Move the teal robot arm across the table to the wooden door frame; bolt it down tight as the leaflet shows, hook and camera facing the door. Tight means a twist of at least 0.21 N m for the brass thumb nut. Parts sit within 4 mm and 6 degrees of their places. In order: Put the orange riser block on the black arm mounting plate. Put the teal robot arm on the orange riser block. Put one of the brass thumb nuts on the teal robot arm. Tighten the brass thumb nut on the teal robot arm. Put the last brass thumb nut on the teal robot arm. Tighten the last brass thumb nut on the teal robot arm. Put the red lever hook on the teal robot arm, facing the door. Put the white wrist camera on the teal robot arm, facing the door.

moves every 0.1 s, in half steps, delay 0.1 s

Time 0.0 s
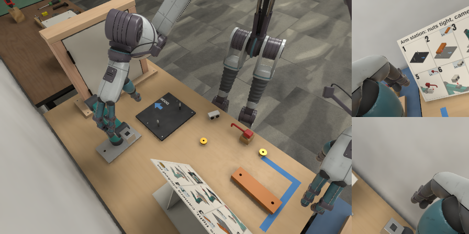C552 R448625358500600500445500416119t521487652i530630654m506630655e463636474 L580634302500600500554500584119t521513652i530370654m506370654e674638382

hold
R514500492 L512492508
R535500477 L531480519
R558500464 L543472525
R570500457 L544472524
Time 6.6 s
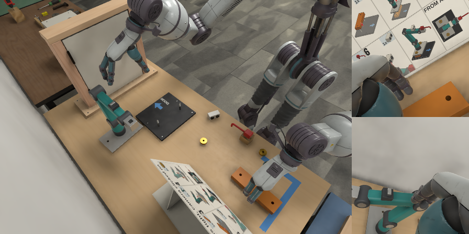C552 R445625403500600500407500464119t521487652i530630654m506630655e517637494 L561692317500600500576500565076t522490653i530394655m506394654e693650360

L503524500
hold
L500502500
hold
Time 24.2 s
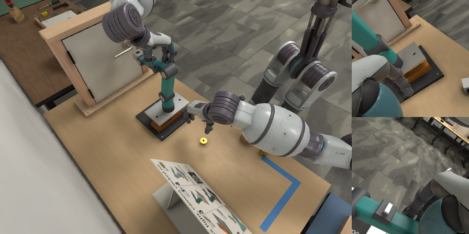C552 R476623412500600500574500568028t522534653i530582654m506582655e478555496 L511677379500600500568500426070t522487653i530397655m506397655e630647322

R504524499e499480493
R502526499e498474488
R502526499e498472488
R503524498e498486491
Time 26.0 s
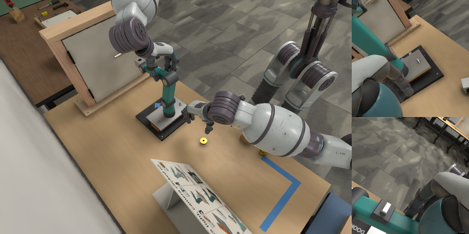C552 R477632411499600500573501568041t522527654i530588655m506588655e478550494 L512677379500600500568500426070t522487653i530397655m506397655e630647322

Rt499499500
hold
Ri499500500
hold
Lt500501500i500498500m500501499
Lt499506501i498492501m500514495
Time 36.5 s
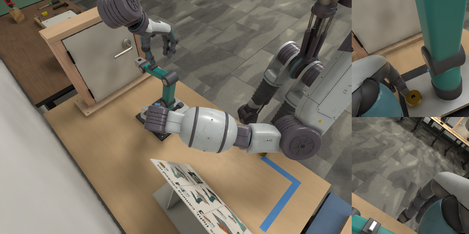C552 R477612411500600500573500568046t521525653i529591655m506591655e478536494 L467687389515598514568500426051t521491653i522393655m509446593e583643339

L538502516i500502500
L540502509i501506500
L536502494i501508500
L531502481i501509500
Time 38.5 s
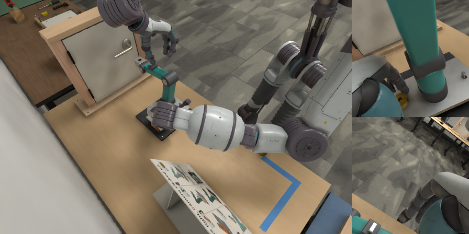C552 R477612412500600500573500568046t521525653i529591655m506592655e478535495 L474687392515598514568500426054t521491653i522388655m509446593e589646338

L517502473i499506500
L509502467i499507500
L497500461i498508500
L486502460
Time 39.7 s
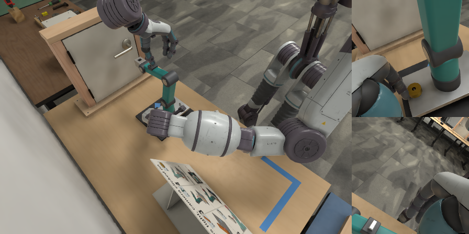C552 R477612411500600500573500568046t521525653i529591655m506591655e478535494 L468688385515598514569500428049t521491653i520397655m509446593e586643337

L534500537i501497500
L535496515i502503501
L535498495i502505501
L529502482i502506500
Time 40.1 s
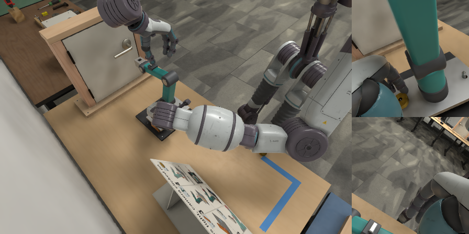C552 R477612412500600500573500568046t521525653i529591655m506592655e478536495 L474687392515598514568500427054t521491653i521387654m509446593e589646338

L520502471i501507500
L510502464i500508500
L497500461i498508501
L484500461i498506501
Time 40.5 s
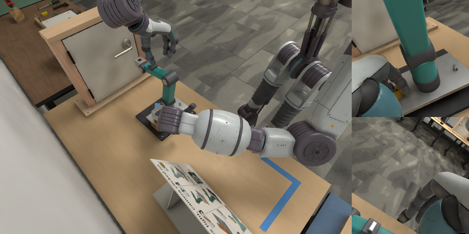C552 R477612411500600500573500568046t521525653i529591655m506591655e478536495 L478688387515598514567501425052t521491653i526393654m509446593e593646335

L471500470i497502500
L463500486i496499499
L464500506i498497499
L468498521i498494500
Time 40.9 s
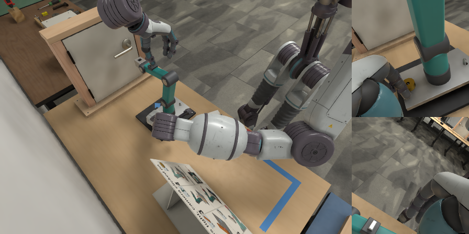C552 R477612411500600500573500568046t521525653i529591655m506591655e478536494 L474688382515598515567501426048t521491653i523400655m509446593e590644334

L482500532i499493500
L494498538i500492500
L510500541i500491500
L522502544500504500500i501492500e512516518
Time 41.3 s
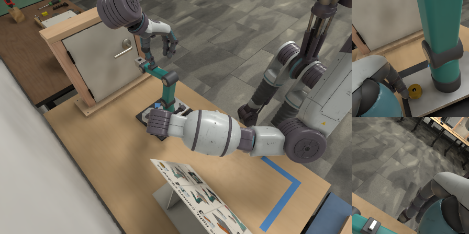C552 R477612411500600500573500568046t521525653i529591655m506591655e478535494 L468687385515598514569500427049t521491653i520397655m509446593e586643337

L534500529
L536498513i502504501
L535500495i502506501
L528502483i501507500
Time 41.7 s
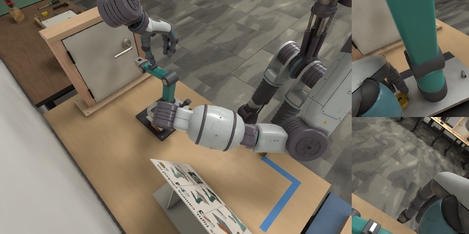C552 R477612412500600500573500568046t521525653i529591655m506592655e478535495 L474687392515598514568500426054t521491653i521387654m509446593e589646339

L519502472i500508500
L509502467i499507500
L497500464
L486500463i497505500
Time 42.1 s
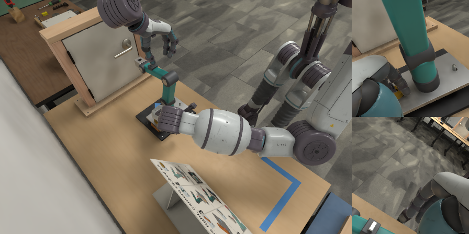C552 R477612411500600500573500568046t521525653i529591655m506591655e478536494 L478688387515598514567500425051t521491653i524394655m509446593e594647336

L471502470
L462502481i497499499
L461500503i499497500
L467496519i499494500
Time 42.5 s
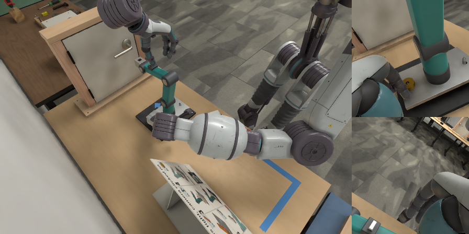C552 R477612411500600500573500568046t521525653i529591655m506591655e478535494 L473688382516598514567500426049t521491653i521399654m509446593e590644335

L482498532
L493498536i501493500
L501500530i501492500
Li501492500
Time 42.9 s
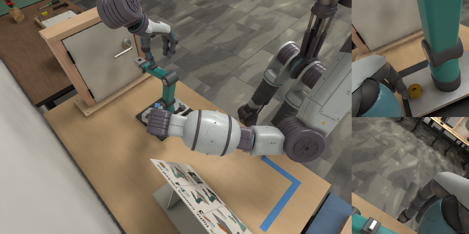C552 R476612411500600500573500568046t521525653i529591655m506591655e478535494 L468687385515598514569500427050t521491653i520395655m509446593e586644337

Li502498500
Li503501500
L505500503i503503500
L512500511i503505501
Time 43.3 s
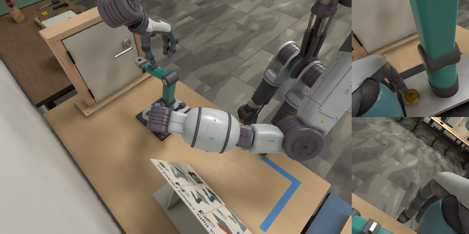C552 R477612412500600500573500568046t521525653i529591655m506591655e478535495 L469688388515598514568500427054t521491653i521387654m509446593e585644339

L519500521i502507501
L528500519i502509501
L533500509i501510501
L535500495i501510501
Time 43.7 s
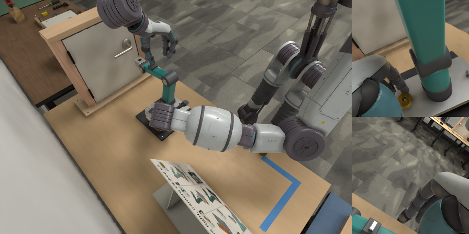C552 R477612411500600500573500568046t521525653i529591655m506591655e478536494 L472688391515598514568500427054t521491653i522388654m509446593e587645339

L531502481i500510500
L520502471i500510500
L511502466i499508500
L499500463
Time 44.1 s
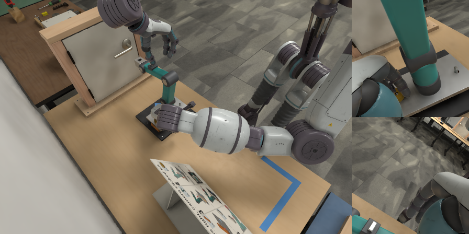C552 R477612411500600500573500568046t521525653i529591655m506591655e478536495 L478688389515598514567500426049t521491653i524398655m509446593e593646336

L487500464i497500500
L474500474i498496500
L466500486i499494500
L465500505
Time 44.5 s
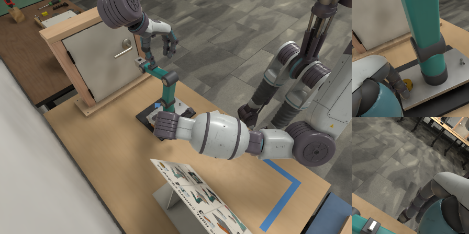C552 R477612411500600500573500568046t521525653i529591655m506591655e478535494 L474688382515598514567500426048t521491653i521400655m509446593e592645334

L471500521i500494499
L482502532i500492499
L490500536i501491500
L498500530i501490500
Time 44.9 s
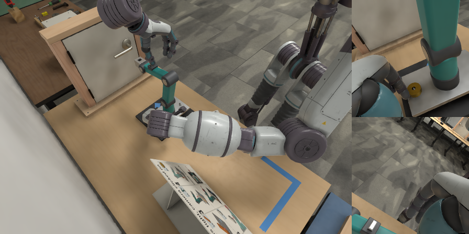C552 R477612411500600500573500568046t521525653i529591655m506591655e478535494 L469688384515598514568500427048t521491653i521399654m509446593e586643337

L505500522i502493500
hold
Li502501500
L506502501i501503501
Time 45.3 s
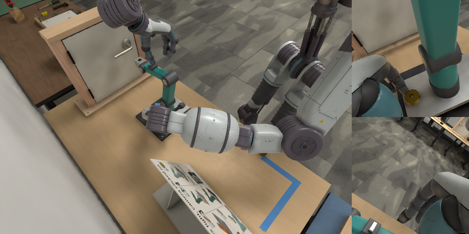C552 R477612412500600500573500568046t521525653i529591655m506591655e478536495 L468687388515598514568500427054t521491653i521387654m509446593e585644339

L510502510i501505501
L521500519i501507501
L531500519i501508501
L536500510i501509500
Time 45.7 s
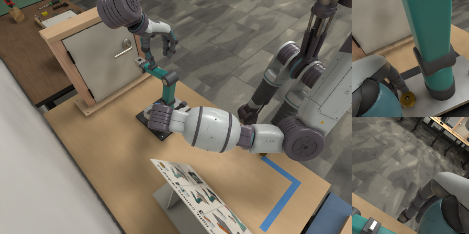C552 R476612411500600500573500568046t521525653i529591655m506591655e478536494 L471688391515598514568500426054t521491653i521388654m509446593e586645339

L536502494i501510500
L531502481i501510500
L520500471i500509500
L510502464
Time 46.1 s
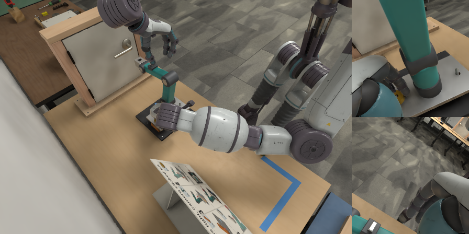C552 R477612411500600500573500568046t521525653i529591655m506591655e478536495 L477688390515598514567500426051t521491653i523394654m509446593e592646337

L496502463i498504500
L485502466
L473500476i498498500
L466498489i499495500
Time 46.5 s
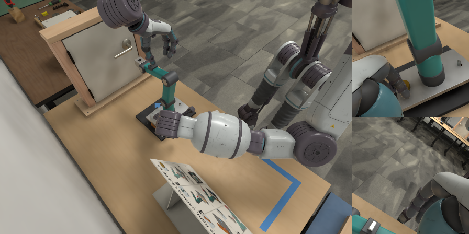C552 R477612411500600500573500568046t521525653i529591655m506591655e478535494 L476688383515598514567500426048t521491653i522399654m509446593e593645334

L465496507i500495500
L472500522i500494500
L483502534i500492500
L493500539i501491500
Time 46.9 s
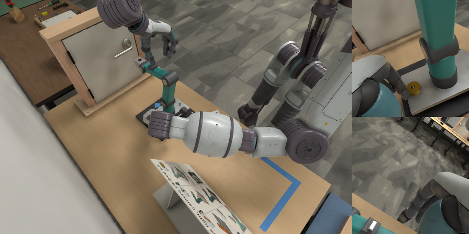C552 R477612411500600500573500568046t521525653i529591655m506591655e478535494 L469688384515598514568500427048t521491653i521400654m509446593e587643336

L491496537i501490500
L489490532i502492500
L490478513
L493472501i500502500
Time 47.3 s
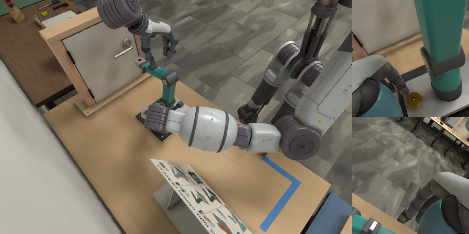C552 R477612411500600500573500568046t521525653i529591655m506591655e478536494 L467686390515598514568500427053t521491653i522390654m509446593e583644339

L498482497i499504500
L499494498
Li500502500
hold
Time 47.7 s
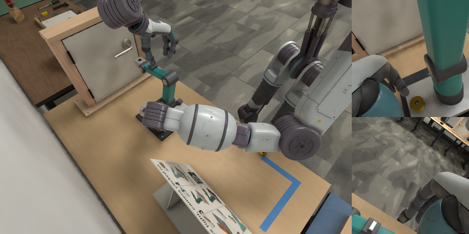C552 R477612411500600500573500568046t521525653i529591655m506591655e478536494 L466683389515598514568500426051t521491653i521393654m509446593e582642339

Li500501500
hold
L500502503500494500500t500497500i500504498
L498500507501482502500t501494495i501507492
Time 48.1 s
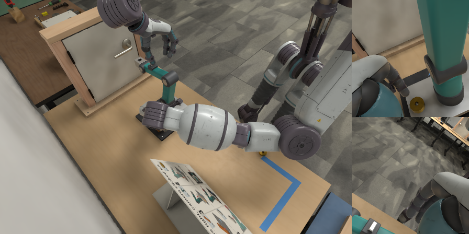C552 R477612411500600500573500568046t521525653i529591655m506591655e478535494 L466683389515598514568500426051t521491653i521394654m509446593e582642339

L498500514502470503500t502490487i502509486
L499500518502458503500t503489481i503509483
L500508523502452503500t501495489i501503492
L500516523501452504500t501496492i500500499
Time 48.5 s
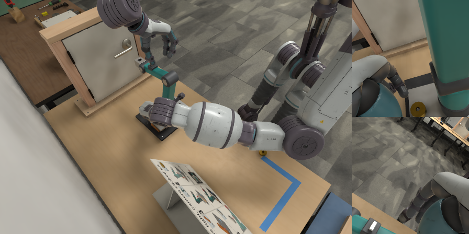C552 R477612411500600500573500568046t521525653i529591655m506591655e478536494 L466683392510598519583502444032t524478638i524407637m509446593e587646341

L501526517501460504500t500499497i500501498
L500532513500468503500
L501532507500480503500t500500499
L501528504
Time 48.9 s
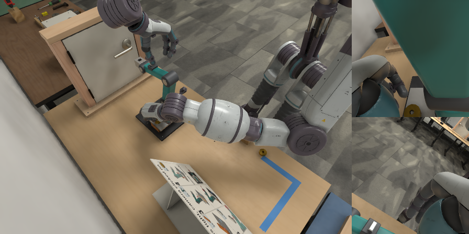C552 R477612411500600500573500568046t521525653i529591655m506591655e478536494 L465688396504598521595504468029t524476633i524408635m509446593e596653347

L500520500498498501500
hold
hold
L500502500
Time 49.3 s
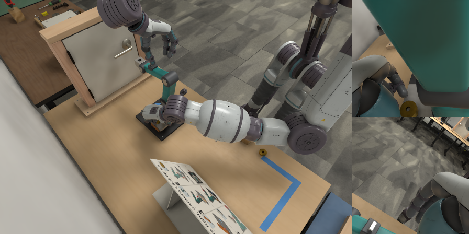C552 R477612411500600500573500568046t521525653i529591655m506591655e478535494 L465691396502598521595504470029t524476633i524408635m509446593e597654349

hold
hold
L498508501t500499500i500501500
L500514503t500495500i501505500
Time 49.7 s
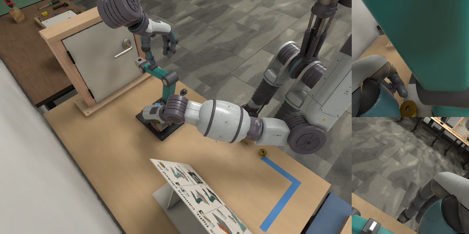C552 R477612411500600500573500568046t521525653i529591655m506591655e478535494 L465692396502598521595504470029t524476633i524408635m509446593e597654349

L500514503
Lt500496500i501505500
Lt499497500i500505500
hold
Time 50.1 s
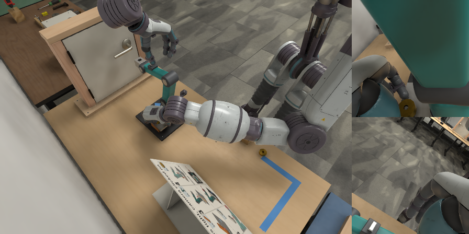C552 R477612411500600500573500568046t521525653i529591655m506591655e478535494 L465693396502598521595504470022t525472633i526414635m509446593e597654350

Lt499497500i500504500
Lt500497501i501504501
Lt500497501i500504501
L500502500500504500500t500497500i500502500
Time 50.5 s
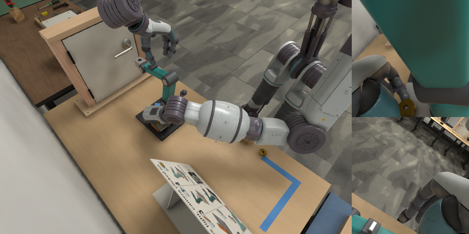C552 R477612411500600500573500568046t521525653i529591655m506591655e478536494 L465693396503598521595504470016t524468633i526418635m509446593e597655350

L500504500500522500500t500496500i500499499
L500504500501544502500t500498500
L497502500501556502500t500496499i501507498m500500498e449466469
L496502498502560499500t500491497i502514495m500501496
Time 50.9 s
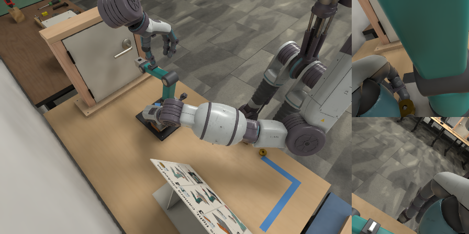C552 R477612411500600500573500568046t521525653i529591655m506591655e478535494 L465694397506598520587504451014t525465633i526418635m509446593e594652346

L496502501502560499500t500486495i503518493
L497502500502560499500m500500496
L499502498502562499500t498485494i503516493m500500496
L496502498502562499500m500500496
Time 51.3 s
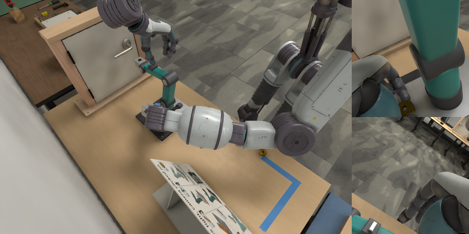C552 R477612411500600500573500568046t521525653i529591655m506591655e478536494 L465694397514598515560504420010t527465632i526422634m509446588e582644343

L493502498502560499500m500500496
L493502498502560499500
L492502499502562499500m500500496
L492502499500558497500
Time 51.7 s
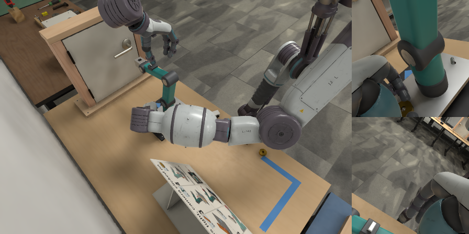C552 R477612411500600500573500568046t521525653i529591655m506591655e478535494 L466694397518598509523505403009t530463632i526423634m509446583e568636345

L492500499499538498500m500499497
hold
hold
Lt495487494m500499499
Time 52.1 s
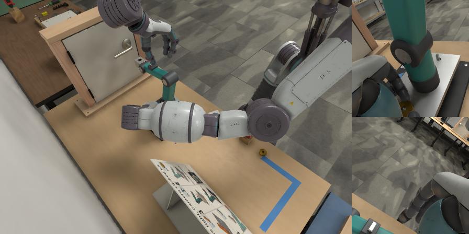C552 R477612411500600500573500568046t521525653i529591655m506591655e478536494 L466694397520598504502504400009t531463632i526423634m509445580e559631349

Lt497490496i502511495
Lt499497499i501504499
L493498498t499500500i500500501m500501501
Lt499501500i500499500
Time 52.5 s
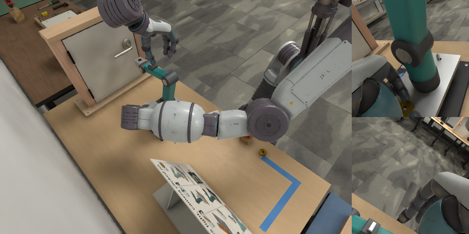C552 R477612411500600500573500568046t521525653i529591655m506591655e478535494 L466694397520598504502504400011t533464633i527423635m509444579e559631349

L496498498
L496496498502488499500t498501499i500500499
L496494498502470499500t498503499i499498499
L499494496500446500500t496506499i499492499m500500504
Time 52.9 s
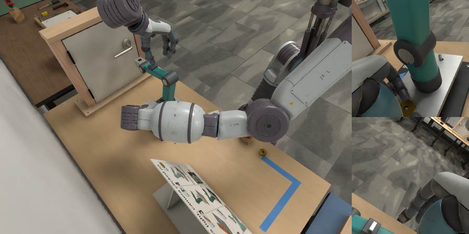C552 R477612411500600500573500568046t521525653i529591655m506591655e478535494 L465693397520598506507504400014t533466633i526420635m509445580e559631349

L499494496500424500500t493510500i498488499m500500507
L503498495500410500500t492510500i499490500m500500508
L505498496501406502500t495503501i499496501m500500507
L506500498501406502500t498499501i500500501m500500505
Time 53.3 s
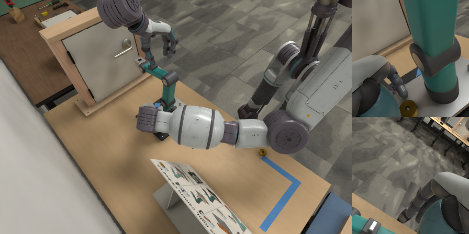C552 R477612411500600500573500568046t521525653i529591655m506591655e478536494 L465692396516598515557503418030t525477633i525409634m509446588e575640343

L504500499501412502500m500500504
L503500500500426503500t500498500
L502500499500446503500
L500502500500470503500
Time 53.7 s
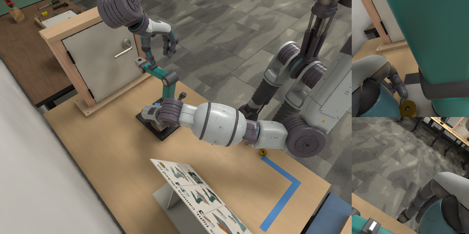C552 R477612411500600500573500568046t521525653i529591655m506591655e478536494 L465692396506598521590503457027t524475634i525409635m509446592e593651345

L500502500
L500500500498498501500
hold
L501502502t500498500i500502500
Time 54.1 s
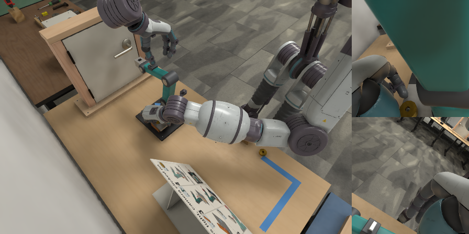C552 R477612411500600500573500568046t521525653i529591655m506591655e478535494 L465692396502598521595504470027t524474633i525409635m509446593e597653347

L501506502t500495500i500505500
L501512502
Lt500496500i501505500
L500504500i501505500
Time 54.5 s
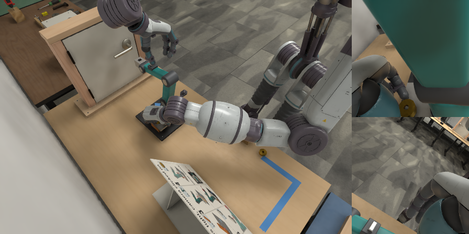C552 R477612411500600500573500568046t521525653i529591655m506591655e478536494 L465693396502598521595504470021t524470633i525414635m509446593e597654348

Li501505500
Lt500498500i500505500
Lt500497500i500499500
L500504500500504500500t500496500
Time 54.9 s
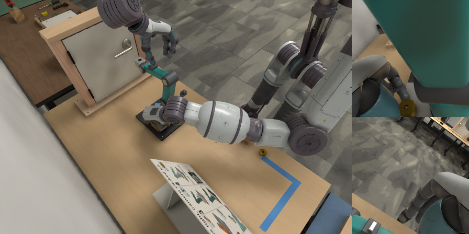C552 R477612411500600500573500568046t521525653i529591655m506591655e478536494 L465693396502598521595504470016t524468633i526418635m509446593e597654348

L501504502500524500500t500499500i501503499
L498504501500544500500t500494498i501511496m500500497
L494504499500556500500t501488496i502516494m500501496
L496502498501560502500t501486495i503515493
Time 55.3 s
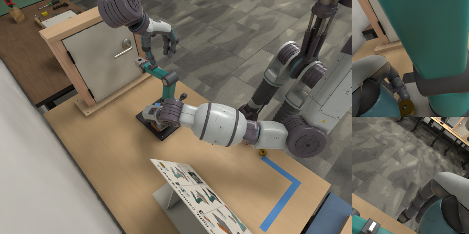C552 R477612411500600500573500568046t521525653i529591655m506591655e478536494 L465694397507598520587504451013t525466632i526420635m509446591e593651344

L496500498503560500500t500484495i503515494m500500496
L496500498502560499500m500500496
L496500498502562499500t497485495m500500496
L496502498502562499500t496485494m500500496
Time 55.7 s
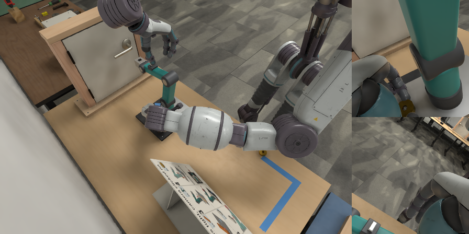C552 R477612411500600500573500568046t521525653i529591655m506591655e478536494 L465694397513598515561504421011t529464633i527421635m509446586e581643341

L497502500502562499500
L498502501502562499500m500500496
L494502499502562499500t497486494i502515493
L492500499500558497500m500499497
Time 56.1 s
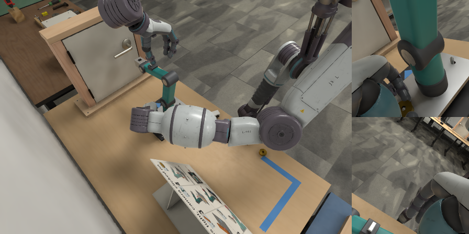C552 R477612411500600500573500568046t521525653i529591655m506591655e478536494 L466694397518598509523505403008t529463632i527423635m509446581e568635343

L490500500499538498500
hold
hold
hold
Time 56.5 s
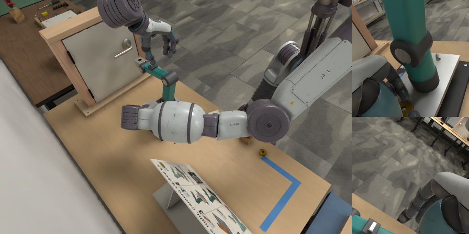C552 R477612411500600500573500568046t521525653i529591655m506591655e478536494 L466694397520598504502504400008t532462632i526423634m509445579e559630347

Lt497494497i501507497
L492498499t500500499i500501500
Lt500501500i500499500
hold
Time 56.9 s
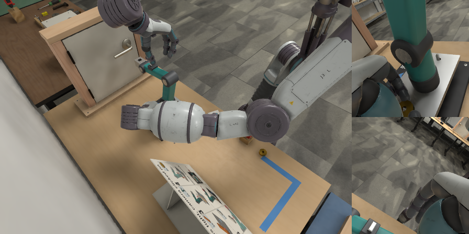C552 R477612411500600500573500568046t521525653i529591655m506592655e478535494 L466694397520598504502504400010t534464633i526422635m509445579e558630348

Lt498500500
Lt498501500i500500499
Lt498504500i500496499m500500501
L501488494t494509500i499490500m500501506
